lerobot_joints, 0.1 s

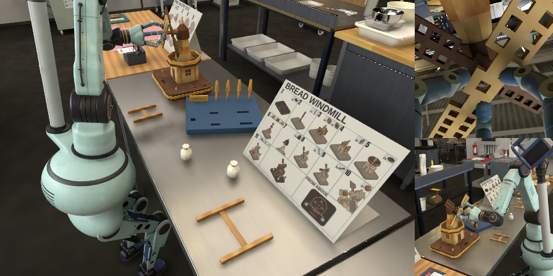R joints -53 10 125 -105 87 96, 441 197 271, 92 -40 -1, 29 65 70, 35, tips 0 -25 146, 23 13 147, -22 13 146. Torso joints 230. Base. Camera -358 -877 690, 56 55 -61, 70 -71 0
{"j1.pos": -52.8, "j2.pos": 10.3, "j3.pos": 125.5, "j4.pos": -105.4, "j5.pos": 86.6, "j6.pos": 95.8, "grip.pos": 25, "thumb_x.pos": 0.0, "thumb_y.pos": -24.7, "thumb_z.pos": 146.1, "index_x.pos": 23.3, "index_y.pos": 13.4, "index_z.pos": 146.8, "middle_x.pos": -22.2, "middle_y.pos": 12.7, "middle_z.pos": 146.4, "t1.pos": 230.4, "forward.pos": 0.0, "left.pos": 0.0, "turn_left.pos": 0.0}

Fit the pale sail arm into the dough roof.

{"j1.pos": -52.4, "j2.pos": 9.6, "j3.pos": 125.1, "j4.pos": -104.9, "j5.pos": 85.1, "j6.pos": 94.4, "grip.pos": 15, "thumb_x.pos": 0.0, "thumb_y.pos": -23.0, "thumb_z.pos": 145.5, "index_x.pos": 17.7, "index_y.pos": 11.8, "index_z.pos": 145.0, "middle_x.pos": -16.7, "middle_y.pos": 10.8, "middle_z.pos": 144.7, "t1.pos": 230.4, "forward.pos": 0.1, "left.pos": 0.2, "turn_left.pos": 0.0}
